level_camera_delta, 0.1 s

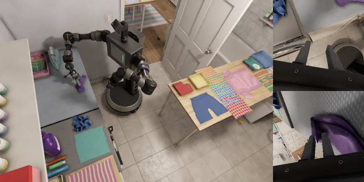R -473 1353 956, 46 64 -61, -39 77 51, 17. L -163 1167 802, -50 87 -1, 14 9 99, 38. Base. Camera 2238, 8 83 56, 100 -9 0

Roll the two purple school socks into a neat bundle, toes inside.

R496499504500500500500 L500500500 B500500500
